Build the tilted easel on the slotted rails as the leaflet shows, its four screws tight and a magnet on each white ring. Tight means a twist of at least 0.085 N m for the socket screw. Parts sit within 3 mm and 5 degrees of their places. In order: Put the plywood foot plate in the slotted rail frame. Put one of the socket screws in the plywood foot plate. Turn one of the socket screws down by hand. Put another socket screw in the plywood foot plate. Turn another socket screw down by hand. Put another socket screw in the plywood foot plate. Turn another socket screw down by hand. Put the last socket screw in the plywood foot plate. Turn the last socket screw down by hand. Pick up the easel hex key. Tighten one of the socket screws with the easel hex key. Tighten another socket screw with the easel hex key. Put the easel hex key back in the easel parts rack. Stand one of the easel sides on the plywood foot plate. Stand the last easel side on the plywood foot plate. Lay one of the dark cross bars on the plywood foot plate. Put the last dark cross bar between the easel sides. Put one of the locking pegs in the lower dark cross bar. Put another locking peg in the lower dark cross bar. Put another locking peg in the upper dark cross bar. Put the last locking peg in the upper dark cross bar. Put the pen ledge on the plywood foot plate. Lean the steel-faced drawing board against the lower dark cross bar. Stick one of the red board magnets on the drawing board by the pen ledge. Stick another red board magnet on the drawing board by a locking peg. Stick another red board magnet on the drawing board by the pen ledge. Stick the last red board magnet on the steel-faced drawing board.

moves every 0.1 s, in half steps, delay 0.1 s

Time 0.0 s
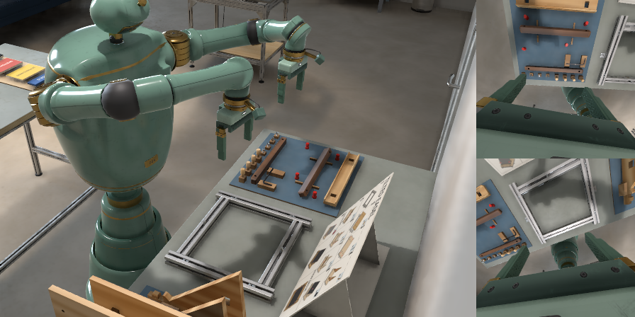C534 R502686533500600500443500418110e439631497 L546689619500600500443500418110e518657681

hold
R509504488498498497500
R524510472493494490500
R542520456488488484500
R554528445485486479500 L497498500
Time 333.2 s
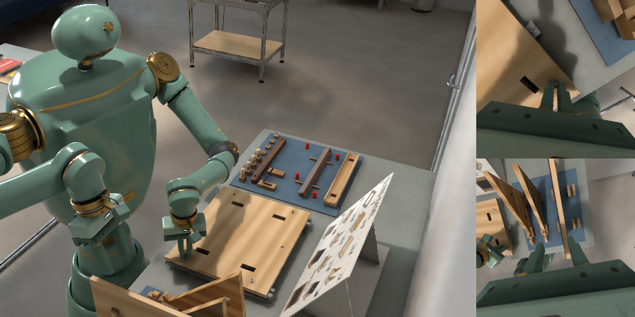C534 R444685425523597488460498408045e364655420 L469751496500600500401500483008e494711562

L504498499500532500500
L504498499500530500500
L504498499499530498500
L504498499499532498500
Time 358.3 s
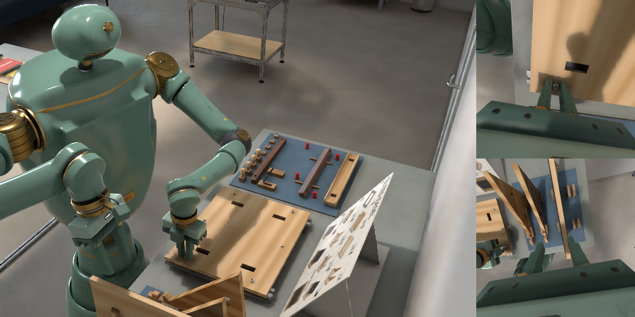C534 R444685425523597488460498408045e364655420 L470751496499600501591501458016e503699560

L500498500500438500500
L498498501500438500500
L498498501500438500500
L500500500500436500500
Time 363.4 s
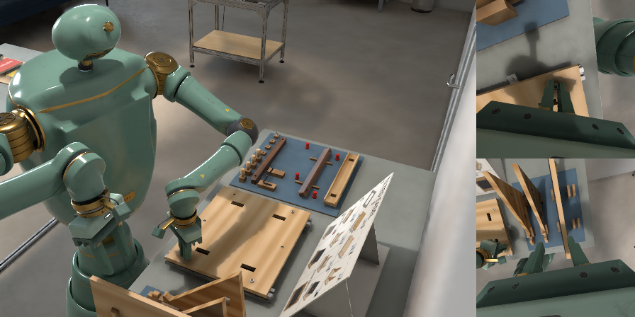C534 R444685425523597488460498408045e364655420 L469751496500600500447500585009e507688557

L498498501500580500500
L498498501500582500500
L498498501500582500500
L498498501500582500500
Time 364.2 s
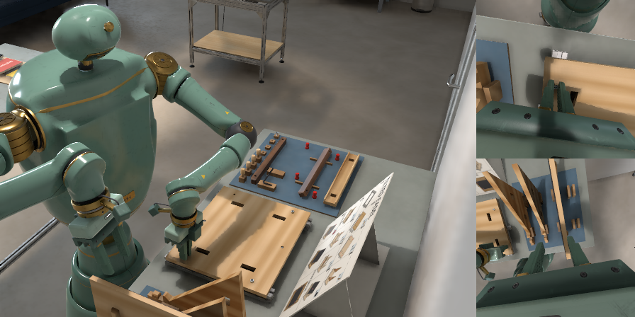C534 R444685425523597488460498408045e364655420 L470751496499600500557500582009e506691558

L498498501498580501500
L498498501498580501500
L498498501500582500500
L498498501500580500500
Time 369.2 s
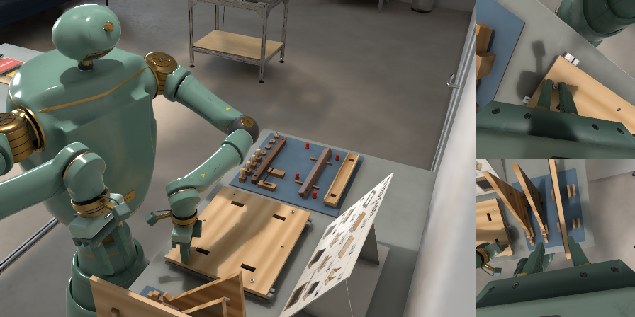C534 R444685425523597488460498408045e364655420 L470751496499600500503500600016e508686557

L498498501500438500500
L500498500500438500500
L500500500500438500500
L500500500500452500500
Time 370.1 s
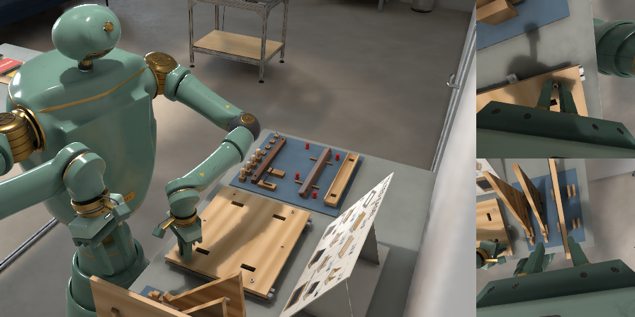C534 R444685425523597488460498408045e364655420 L469751496499600499444500583016e508683556

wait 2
L501498502500500500496
hold
L500500500500500500496
L498500501500500500497
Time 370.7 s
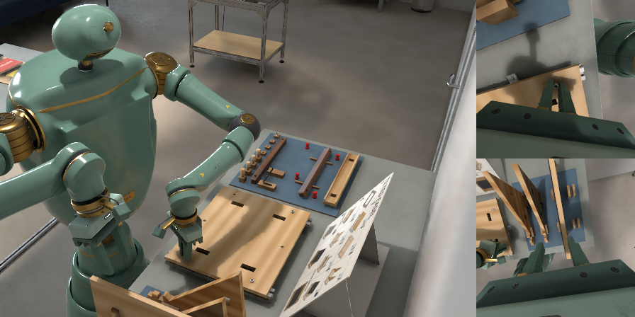C534 R444685425523597488460498408045e364655420 L469751496499600499444500583012e508683556

hold
L500500500500500500497
hold
hold
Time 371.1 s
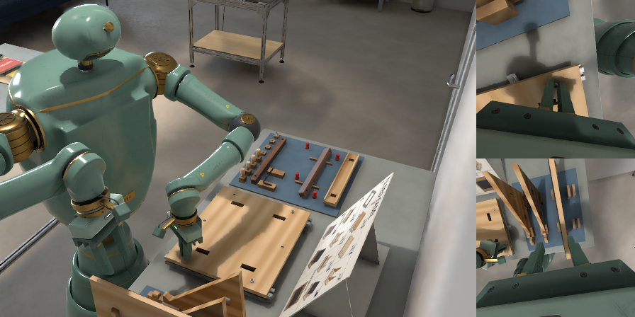C534 R444685425523597488460498408045e364655420 L469751496499600499444500583009e508683556

hold
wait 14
L500498500500518500500
L500498500500550500500
L500498500500572500500
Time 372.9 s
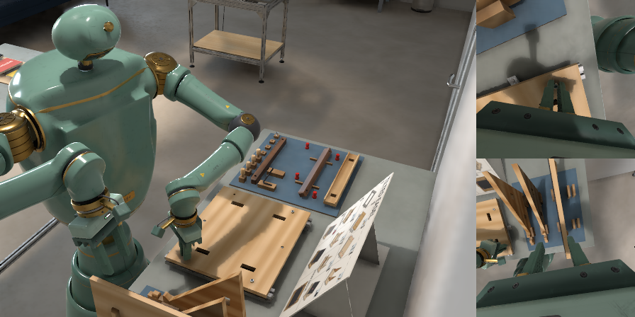C534 R444685425523597488460498408045e364655420 L469751496499600500452500588009e508683556

L500498500500580500500
L500498500500580500500
L500498500500580500500
L500498500500580500500
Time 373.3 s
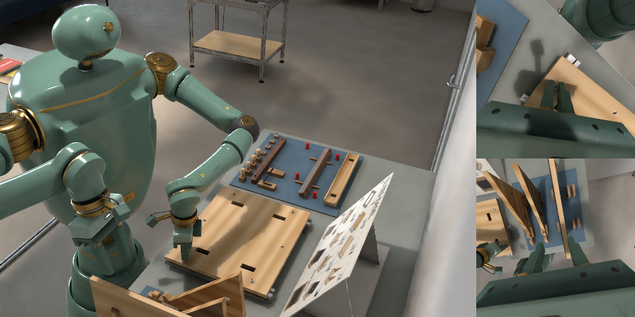C534 R444685425523597488460498408045e364655420 L470751496499600500508500600009e508685556

L498498501498582501500
L498498501498582501500
L498500501500580500500
L498500501499582498500
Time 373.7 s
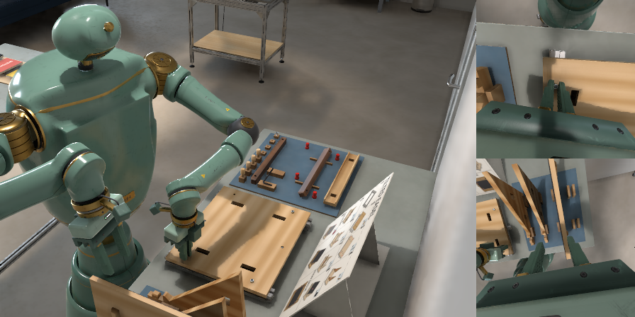C534 R444685425523597488460498408045e364655420 L470751496499600501563500578009e507687557

L498500501500582500500
L498498501500580500500
L498498501498580501500
L498498501498580501500
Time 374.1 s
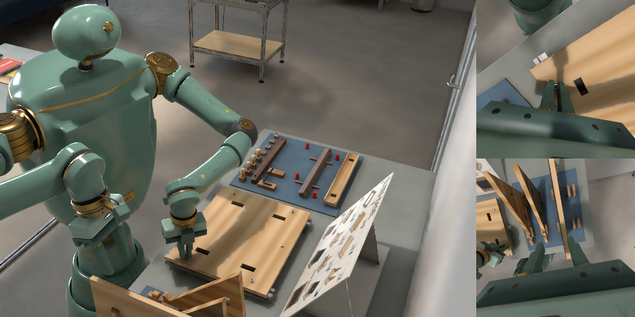C534 R444685425523597488460498408045e364655420 L470751496500600501596500529009e507689557

L498498501500580500500
L498498501500580500500
L498498501500582500500
L500498500500582500500
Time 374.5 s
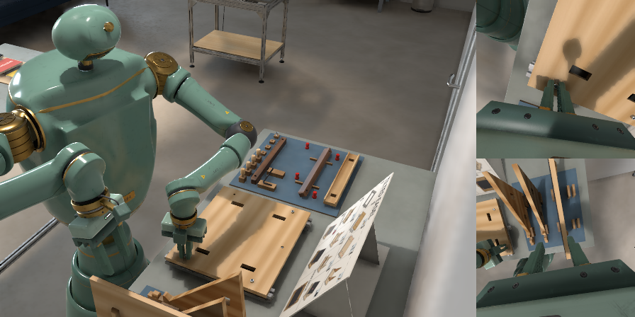C534 R444685425523597488460498408045e364655420 L470751496500600501595501470009e506690558

L500498500500580500500
L500498500500580500500
L500498500500564500500
L500498500500532500500
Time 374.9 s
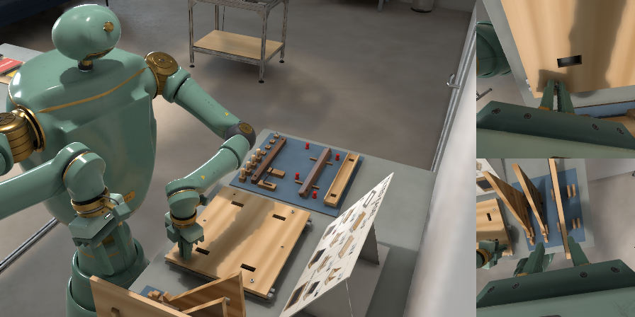C534 R444685425523597488460498408045e364655420 L469751495500600501563501422009e506692558

hold
hold
L500500500500500500507
hold
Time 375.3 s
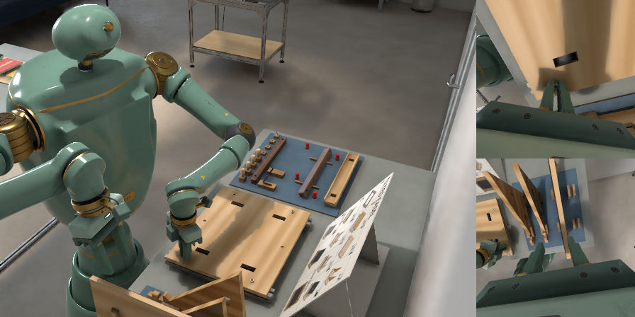C534 R444685425523597488460498408045e364655420 L469751495500600501556501417011e505692558

hold
hold
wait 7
L498498501500486500500
L498498501500462500500
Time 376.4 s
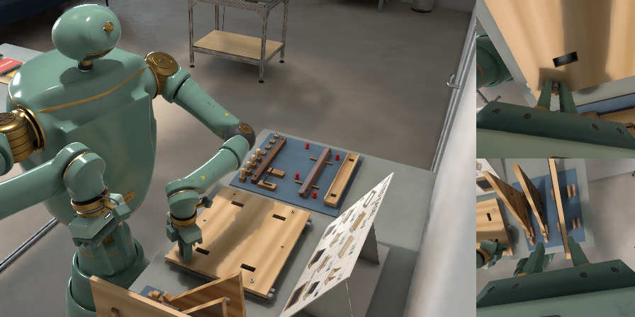C534 R444685425523597488460498408045e364655420 L469751495500600501557501418016e505693558

L500498503500444500500
L501500502500438500500
L500498500500436500500
L500498500500436500500
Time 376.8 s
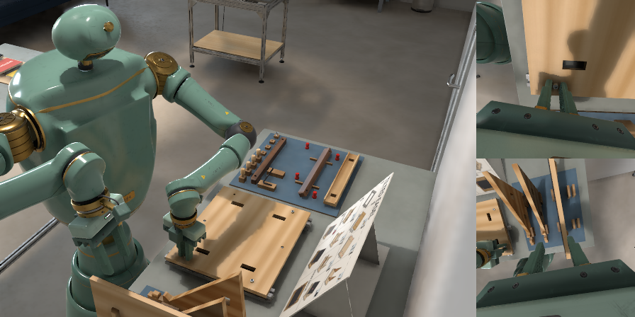C534 R444685425523597488460498408045e364655420 L470751496500600501585501447016e506691558

L498500501500438500500
L498500501500438500500
L500498500500438500500
L500498500502438499500
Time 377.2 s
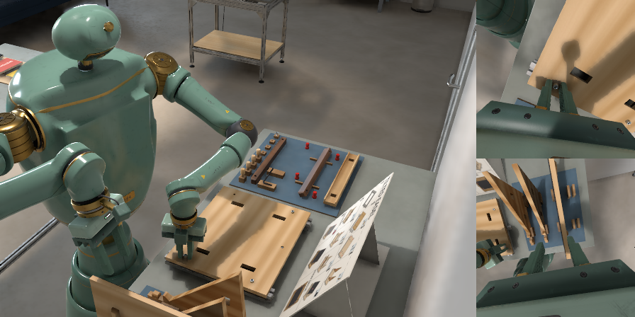C534 R444685425523597488460498408045e364655420 L470751496499600501600501491016e507689558

L498500501502438499500
L497500500500436500500
L500498500500436500500
L501498502500438500500
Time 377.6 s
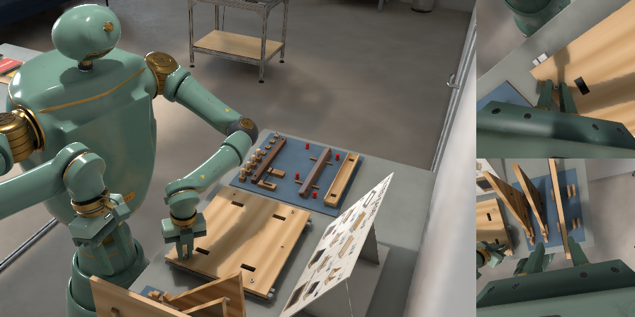C534 R444685425523597488460498408045e364655420 L469751496499600501593501537016e507687557

L500500503500438500500
L498500501500438500500
L500498500500438500500
L500498500500436500500
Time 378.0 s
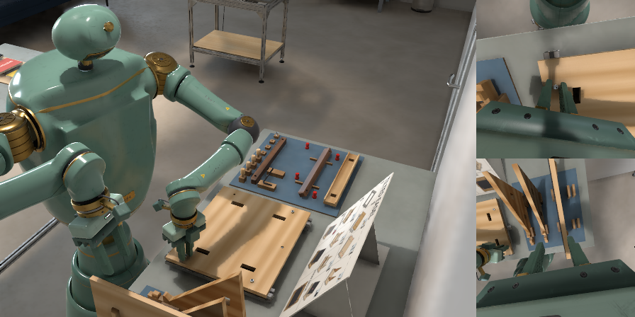C534 R444685425523597488460498408045e364655420 L470751496499600501567501574016e508686557

L500500500500438500500
L498500501500438500500
L498498501500438500500
L500498500502436499500
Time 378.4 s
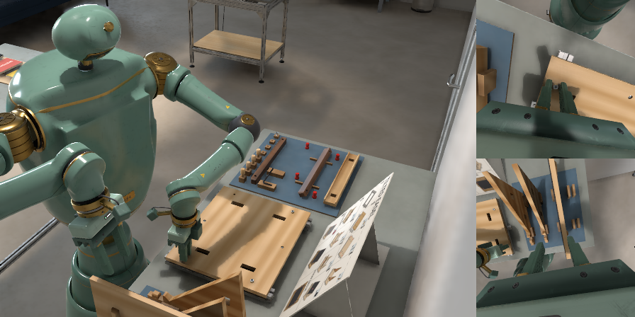C534 R444685425523597488460498408045e364655420 L469751496498600500526501596016e508684556

L500498500502438499500
L497500500500438500500
L498500501500438500500
L501498502500438500500
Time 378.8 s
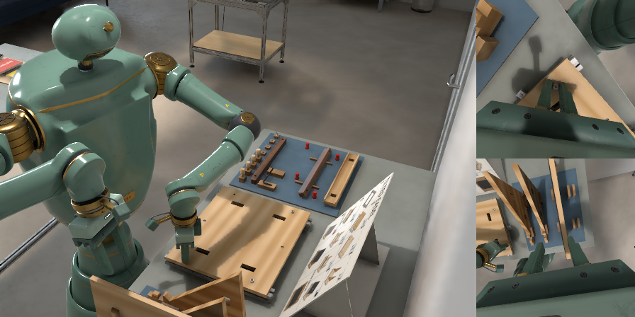C534 R444685425523597488460498408045e364655420 L469751496499600500480500598016e508682555

L500498500500438500500
L500500500500450500500
L501500502500474500500
hold
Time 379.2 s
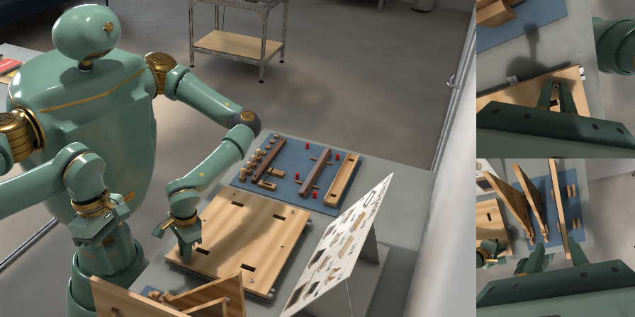C534 R444685425523597488460498408045e364655420 L469751496499600499444500583016e509680555

hold
L498498501
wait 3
L498500501500500500496
hold
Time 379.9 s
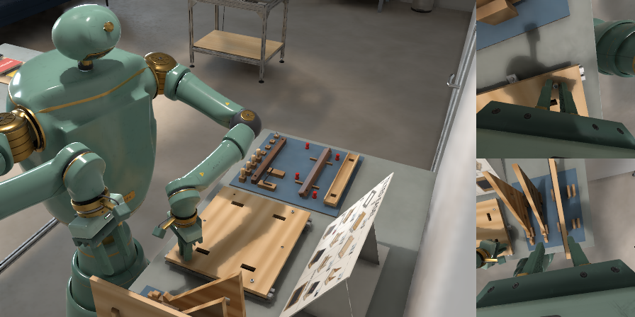C534 R444685425523597488460498408045e364655420 L469751496499600499444500583016e509680555

hold
L500500500500500500497
hold
L498500501500500500497
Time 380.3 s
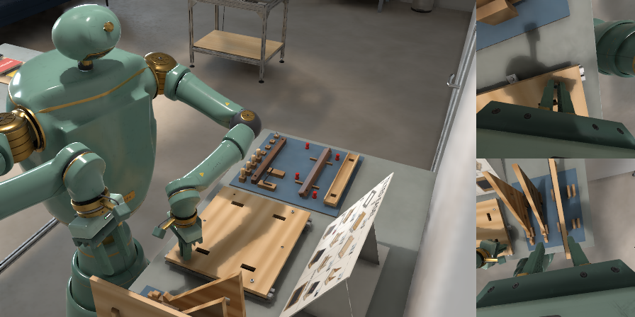C534 R444685425523597488460498408045e364655420 L469751496499600499444500583009e509680555

hold
hold
hold
hold
hold
L500498500
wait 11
L500498500500518500500
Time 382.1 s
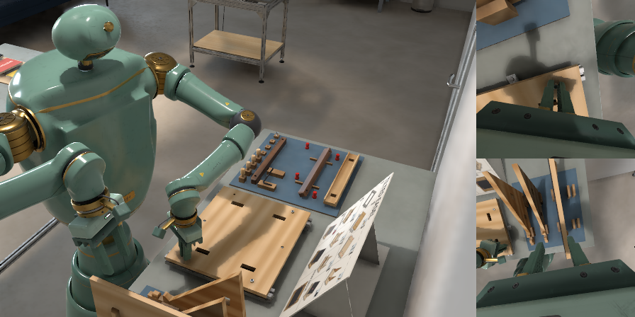C534 R444685425523597488460498408045e364655420 L469751496499600499444500583009e509680555

L500498500500552500500
L498498501500574500500
L498498501500580500500
L498498501500582500500
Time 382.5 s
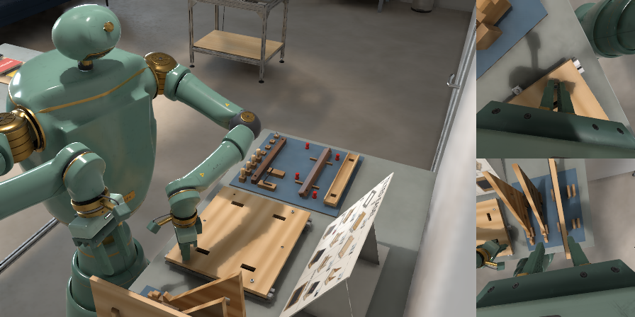C534 R444685425523597488460498408045e364655420 L469751496499600500480500598009e509681555

L500498500498582501500
L500498500498582501500
L500498500500582500500
L498498501499582498500
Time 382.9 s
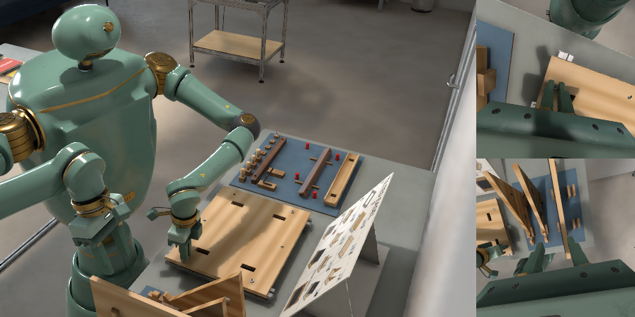C534 R444685425523597488460498408045e364655420 L470751496498600500539500592009e508683556

L498498501499582498500
L498498501500582500500
L500500500500582500500
L500500500498580501500
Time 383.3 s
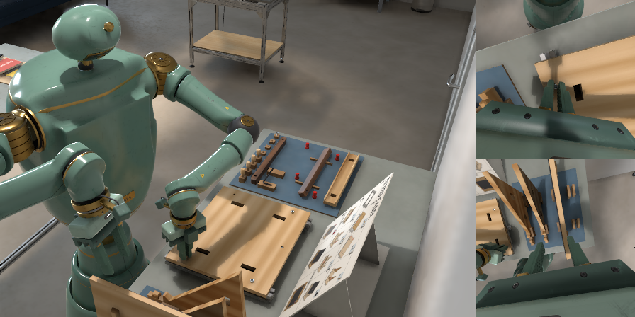C534 R444685425523597488460498408045e364655420 L470751496500600501584500554009e508685556

L500500500498582501500
L498498501500582500500
L498498501500582500500
L498498501500582500500
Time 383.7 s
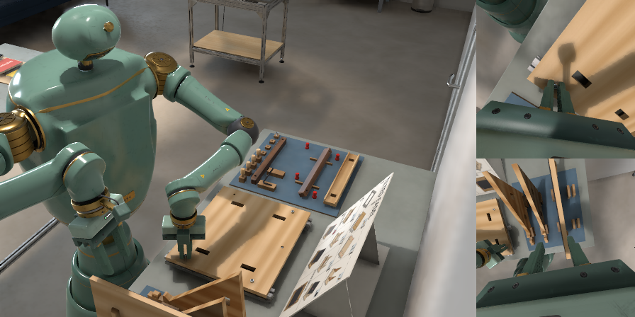C534 R444685425523597488460498408045e364655420 L470751496500600501600500496009e507687557

L498498501500582500500
L500498500500564500500
L498498501500530500500
hold
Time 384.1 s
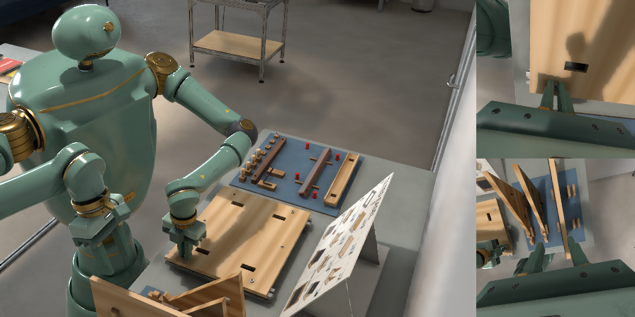C534 R444685425523597488460498408045e364655420 L470751496500600501585500448009e507689557

hold
L498498501500500500507e503488498
hold
hold
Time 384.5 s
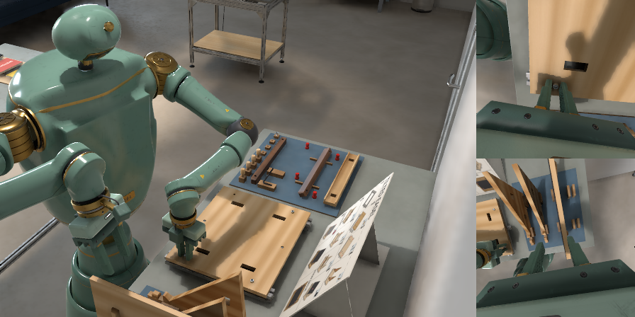C534 R444685425523597488460498408045e364655420 L469751496501600501585500447016e507688557

L501500502
hold
hold
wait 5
L501486502500500500508
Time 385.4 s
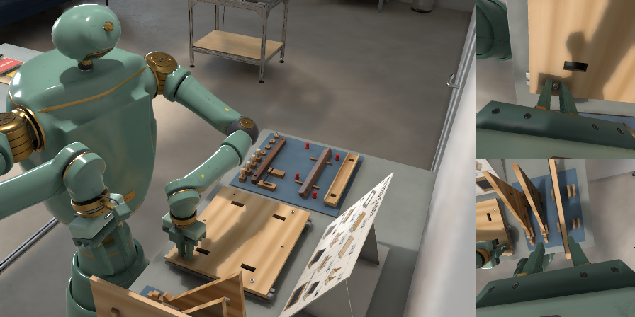C534 R444685425523597488460498408045e364655421 L470751496501600501585500447016e507687557

L501470502
L500462503
L498466501
L500478500
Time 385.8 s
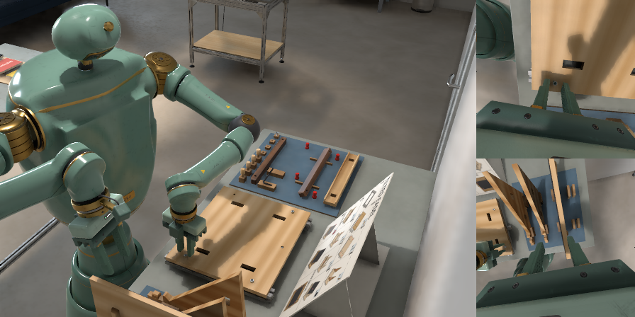C534 R444685425523597488460498408045e364655421 L470746496501600501585500447024e508684557

hold
hold
hold
L510498520500484500500
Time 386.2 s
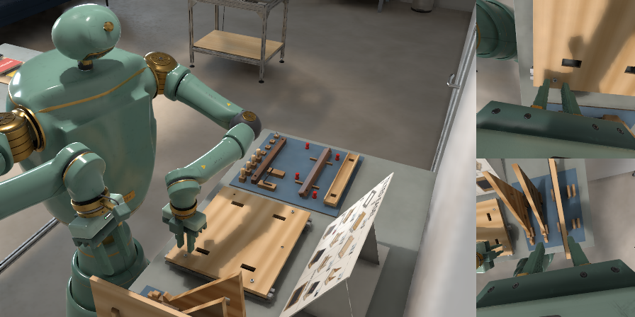C534 R444685425523597488460498408045e364655421 L470743496501600501585500447024e509682556

L523496541500466500500
L537494560500448500500
L544492572500438500500
L546490578500434500500
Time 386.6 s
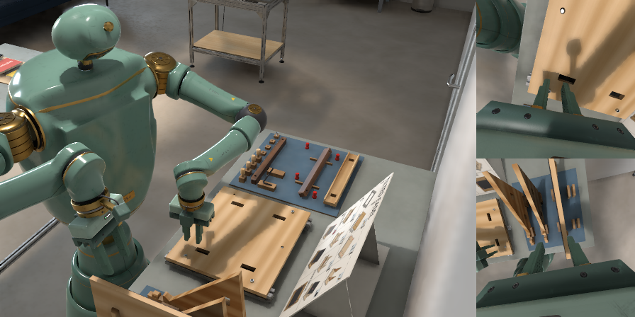C534 R444685425523597488460498408045e364655421 L476743505500600501596500473024e513680564

L547490580501432502500
L547490580501432502500
L548490581500432500500
L547490580502434499500
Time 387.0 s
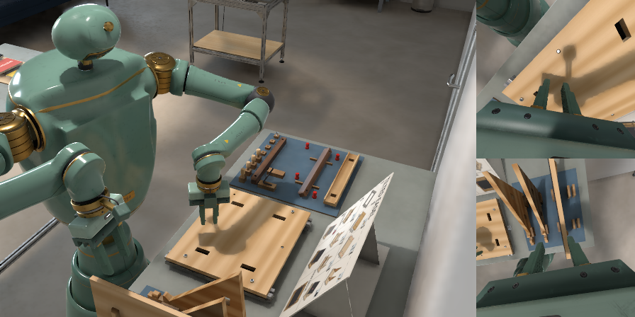C534 R444685425523597488460498408045e364655421 L486740522499600500598501522024e520675583

L548490579503432500500
L547492577501432502500
L548492579500432500500
L547494580502434499500
